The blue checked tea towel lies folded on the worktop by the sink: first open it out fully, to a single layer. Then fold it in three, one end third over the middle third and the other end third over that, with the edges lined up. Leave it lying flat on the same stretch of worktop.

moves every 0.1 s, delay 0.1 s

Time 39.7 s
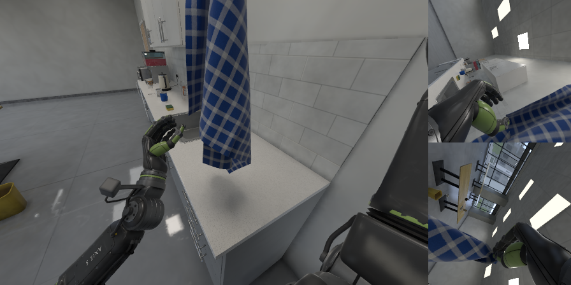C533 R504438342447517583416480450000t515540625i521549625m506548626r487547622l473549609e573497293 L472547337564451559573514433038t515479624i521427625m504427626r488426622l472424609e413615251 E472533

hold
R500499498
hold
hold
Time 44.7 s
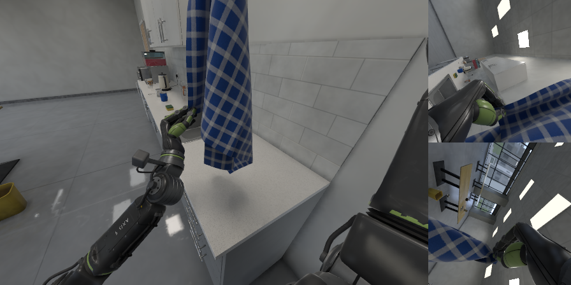C533 R504438342447517583416480450000t515540625i521549625m506548626r487547622l473549609e573497293 L482541347564452560573513433000t514460624i522450626m505453626r488453622l472451610e424610262 E472533

hold
hold
hold
hold
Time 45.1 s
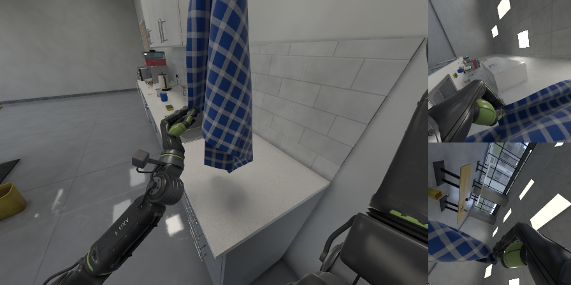C533 R504438342447517583416480450000t515540625i521549625m506548626r487547622l473549609e573497293 L482541347564452560573513433000t514460624i522450626m505453625r488453622l472451610e424610262 E472533

hold
hold
hold
hold
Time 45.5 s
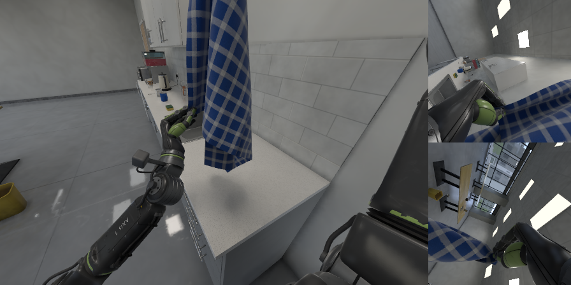C533 R504438342447517583416480450000t515540625i521549625m506548626r487547622l473549609e573497293 L482541347564452560573513433000t514460624i522450626m505453625r488453622l472451610e424610262 E472533

hold
hold
hold
hold
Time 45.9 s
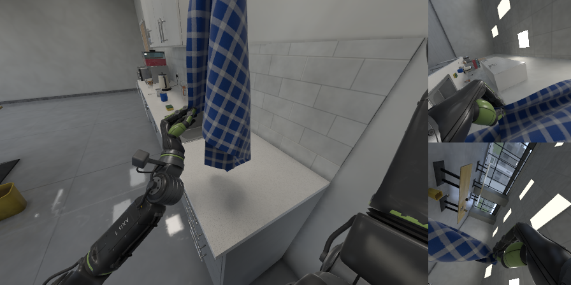C533 R504438342447517583416480450000t515540625i521549625m506548626r487547622l473549609e573497293 L482541347564452560573513433000t514460624i522450626m505453625r488453622l472451610e424610262 E472533

hold
hold
hold
hold
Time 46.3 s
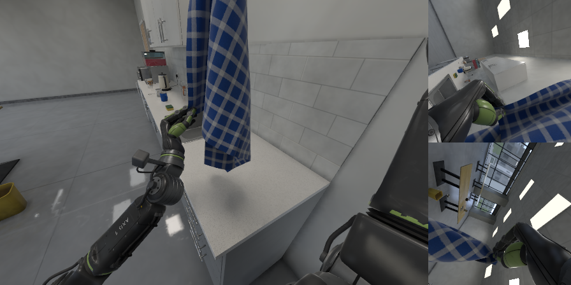C533 R504438342447517583416480450000t515540625i521549625m506548626r487547622l473549609e573497293 L482541347564452560573513433000t514460624i522450626m505453625r488453622l472451610e424610262 E472533

hold
hold
hold
hold
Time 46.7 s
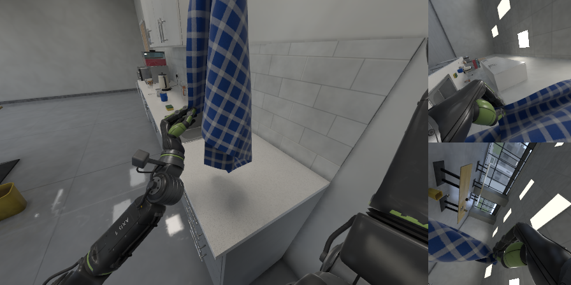C533 R504438342447517583416480450000t515540625i521549625m506548626r487547622l473549609e573497293 L482541347564452560573513433000t514460624i522450626m505453625r488453622l472451610e424610262 E472533

hold
hold
hold
hold
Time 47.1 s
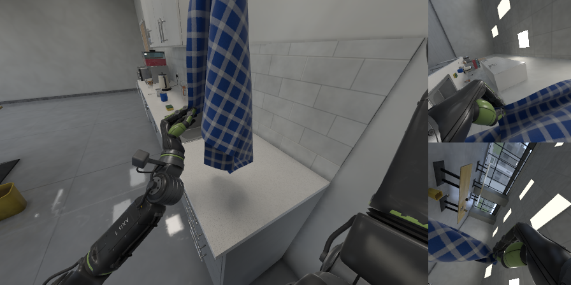C533 R504438342447517583416480450000t515540625i521549625m506548626r487547622l473549609e573497293 L482541347564452560573513433000t514460624i522450626m505453625r488453622l472451610e424610262 E472533

hold
R505499502498502503500 L498493498500499503500
R512500507496504506500 L497487498500498507500e493490506
R520500512495507509500 L497479497500496511500e486481509
R525501516493509511500 L496473496500494513500e481470512
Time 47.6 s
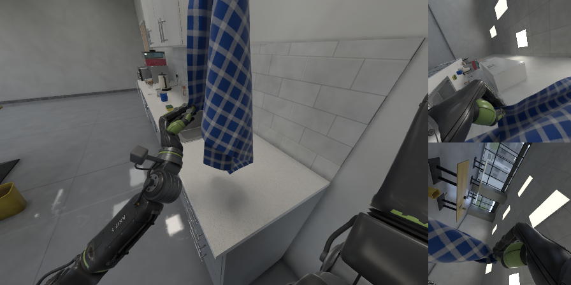C533 R507438344449518584415475454000t516540625i521549625m506548626r487547622l473549609e576499293 L482538347565455561573517434000t514460624i522450626m505453625r488453622l472451610e422608263 E472533

R527501518493509512500 L496471496500494515500e478463512
R527501518493510513500 L496472496499494515500e479461511
R527501518492510513500 L496470496499494515500e481460509
R527502518492510513500 L496469496500494515500e483459507
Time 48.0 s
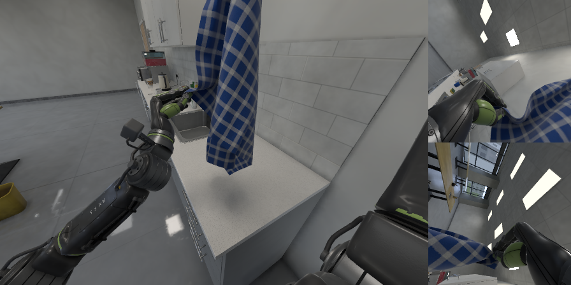C533 R519439353458518589416455469000t516540625i521549625m506548626r487547622l473549609e584504293 L480527347568470567573533440000t514460624i522450626m505453625r488453622l472451610e413593268 E472533

R528504519492510513500 L497469497500494515500e486457506
R529506520493510513500 L499469497499494515500e487456504
R529508521493510512500 L500468497499494515500e492456503
R530509521492511512500 L500467498500494515500e494455501
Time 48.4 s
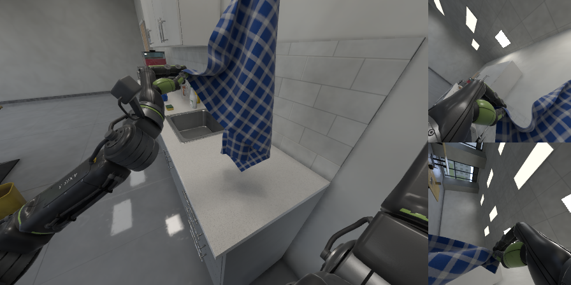C533 R532442363467521592424436488000t517540624i521550626m506548626r487547622l473549609e591508292 L480515346567486573569549446000t514459624i522450626m505453625r488453622l472451610e407574271 E472533

R530510521492511513500 L501467498500494515500e494454498
R530512521492510513500 L501467497500494515500e497453496
R529512521493510513500 L501466497500494515500e500456495
R530513522493510513500 L501468498499494515500e503458494
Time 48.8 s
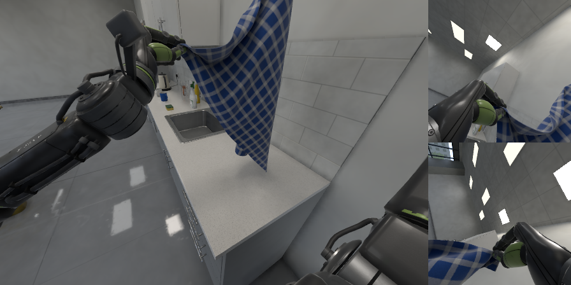C533 R546447373477527593437422507000t517541624i521551626m506548626r487547622l473549609e596512291 L480501347562501579561563452000t514459624i522450626m505453625r488453622l472451610e404554270 E472533

R528516521492510512500 L502470498499494515500e505460493
R526519520492510512500 L503471498500494515500e507462492
R524522519492511513500i497476488 L504473498500494515500e509464491
R522526517492511513500 L505476499500494515500
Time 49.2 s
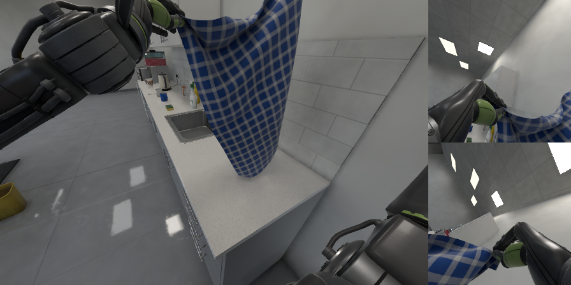C533 R559455383485534593456414525000t518541624i521552626m506548626r487547622l473549609e600516290 L480489347552515584549576456000t514459624i522450626m505453625r488453622l472451610e406536267 E472533

R520529516493510513500 L506478499500494515500t506464480
R519532516492510513500 L506480500500494515500
R518533516492511513500 L506481500500494515500
R516531515493510513500 L505483501500494515500
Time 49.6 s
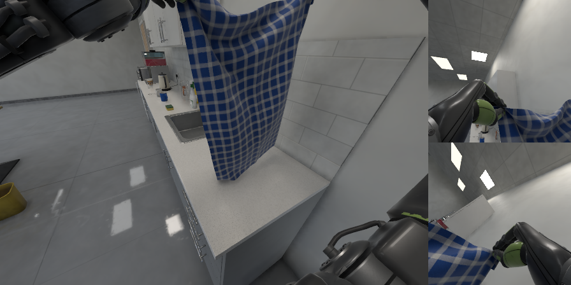C533 R568469391491543590478411540000t518542624i522552626m506547626r487547622l473549609e604521289 L483480348540526588534585460000t514458624i522450626m505452625r488453622l472451610e411523263 E472533

R512524511494508510500 L504486499500496511500
R508515506496505506500 L502490498500497507500e509486495
R503507502498503503500 L500494498
hold
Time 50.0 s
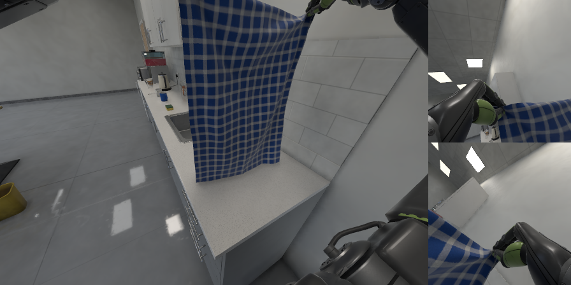C533 R574481397495550587496413549000t518542624i522552626m506547626r487547622l473549609e606525290 L484475349529532590521590461000t513458624i522450626m505452626r488453622l472451610e415515260 E472533

L498500498500500500500
hold
L499499498
hold
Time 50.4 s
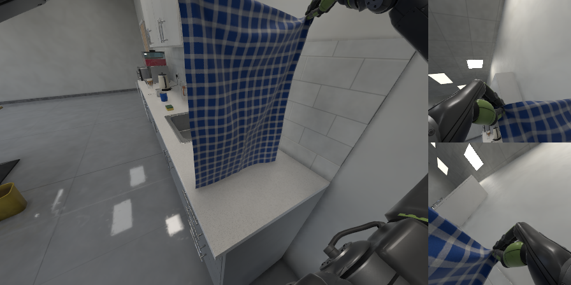C533 R574481397495550586498413550000t518542624i522552626m506547626r487547622l473549609e606525290 L484474349528532590521590461000t513458624i522450626m505452626r488453622l472451610e416514260 E472533

hold
hold
hold
hold
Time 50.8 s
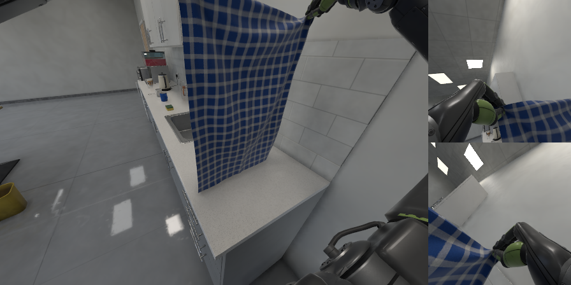C533 R575481397495550586498413550000t518542624i522552626m506547626r487547622l473549609e606525290 L484475349528532590521590461000t513458624i522450626m505452626r488453622l472451610e416514260 E472533

hold
hold
hold
hold
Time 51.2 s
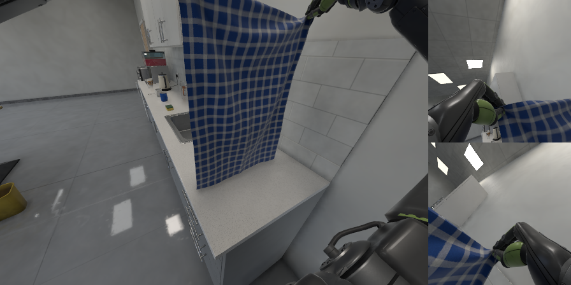C533 R575481397495550586498413550000t518542624i522552626m506547626r487547622l473549609e606525290 L484474349528532590521590461000t513458624i522450626m505452626r488453622l472451610e416514260 E472533

hold
hold
hold
hold
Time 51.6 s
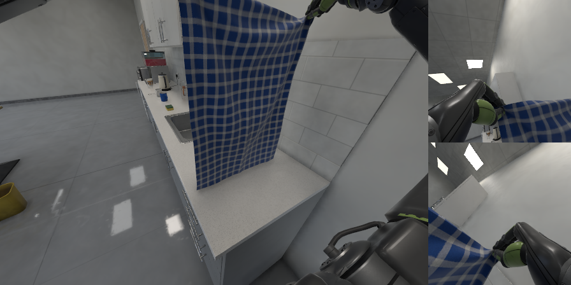C533 R575481397495550586497413550000t518542624i522552626m506547626r487547622l473549609e606525290 L484474349528532590521590461000t513458624i522450626m505452626r488453622l472451610e416514260 E472533

hold
hold
hold
hold
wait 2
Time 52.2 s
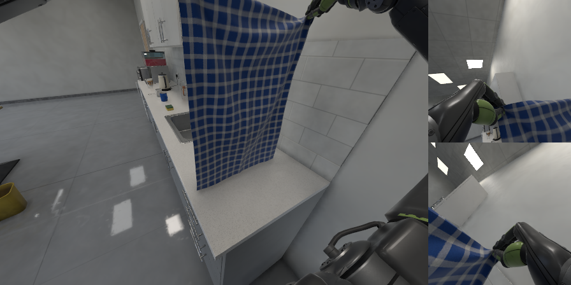C533 R575481397495550586497413550000t518542624i522552626m506547626r487547622l473549609e606525290 L484474349528532590521590461000t513458624i522450626m505452626r488453622l472451610e416514260 E472533

hold
hold
hold
hold
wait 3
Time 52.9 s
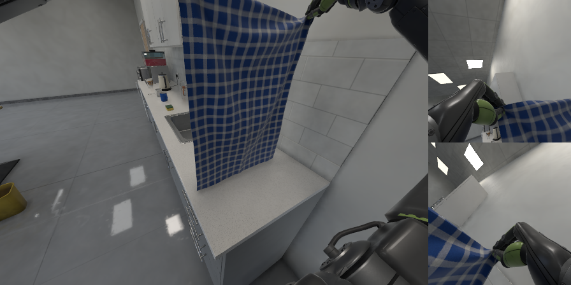C533 R575481397495550586497413550000t518542624i522552626m506547626r487547622l473549609e606525290 L484474349528532590521590461000t513458624i522450626m505452626r488453622l472451610e416514260 E472533

hold
hold
R493498511501500500500 L492499511502500501500
R486497526502500500500 L484499526503500502500
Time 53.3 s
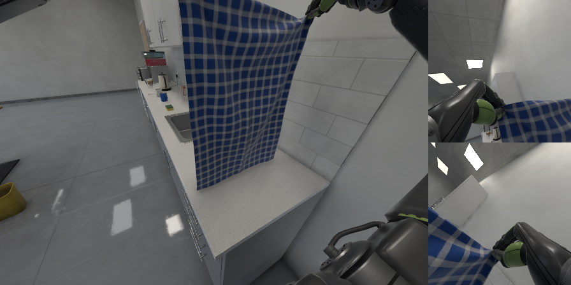C533 R575481397495550586497413550000t518542624i522552626m506547626r487547622l473549609e606525290 L484474349528532590521590461000t513458624i522450626m505452626r488453622l472451610e416514260 E472533

R479498537502501500500 L477500538504499502500e507511511
R475499543502501500500 L475500543505500502500e510511513
R475500543503500500500 L475500543505500503500e513513515
R477500540504500500500 L476501540506500503500e517509514
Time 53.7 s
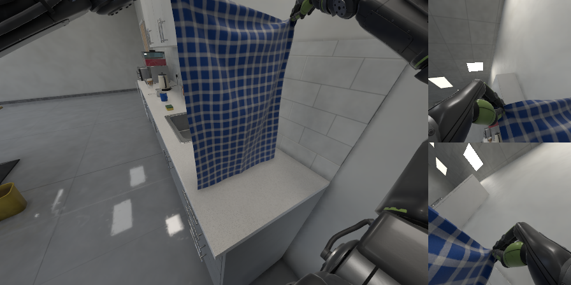C533 R567481412496548587498413548000t518542624i522552626m506546625r487547622l473549609e595517297 L476475365527529592518592466000t513458624i522450626m505452626r488453622l472451610e418519264 E472533

R482502533 L480503533506500502500e517506510
R486504524503500500500 L485504524505500502500e515508511
R491510514 L491510514e507513511
R495519508 L494519507e498517509
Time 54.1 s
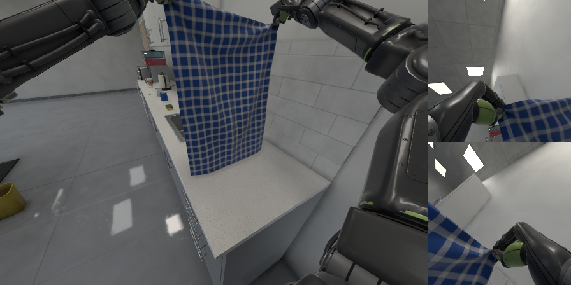C533 R559483428495545589497411545000t518542624i522552626m506546625r487547622l473549609e582514307 L468476380526523594514595473000t513458624i522450626m505452626r488453622l472451610e424522268 E472533

R498528504501501501500 L497528502500500499500
R499535501 L497534500
R501538496500500500500 L499538496499500499500
R505538490499500499500 L503539490
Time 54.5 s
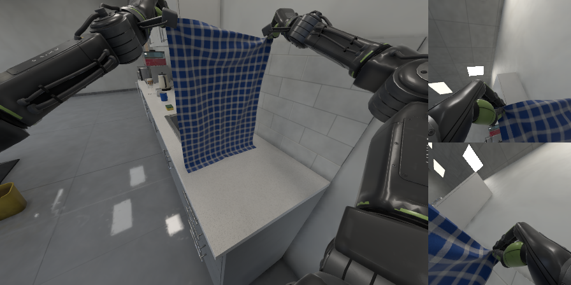C533 R557495431495544590498410544000t518542624i522552626m506546625r487547622l473549609e586521310 L466488383526523594514595473000t513458624i522450626m505452626r488453622l472451610e420532272 E472533

R511536479497501499500e532531491 L509537479499500499500e481524499
R516534470495501500500 L514535470
R518534466494500500500 L516535466499500500500
R517537468493500499500 L515538467498500500500
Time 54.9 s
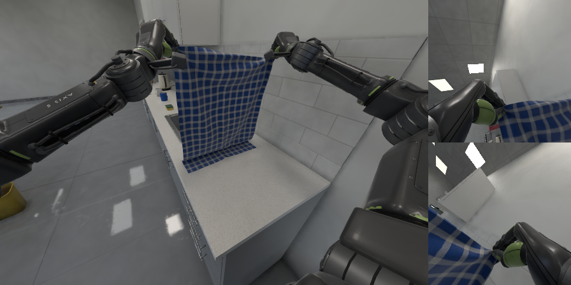C533 R561512423496548588498412548000t518542624i522552626m506546625r487547622l473549609e600534305 L470506375526524594516595471000t513458624i522450626m505452626r488453622l472451610e411543271 E472533

R516539470492500499500t502535480 L515538470497500499500e491519498
R515539471492500499500 L514538471497500499500e493517498
R515538470492501499500 L515538470497500499500e495520499
R515538470492502499500 L515538469497500499500e497522500
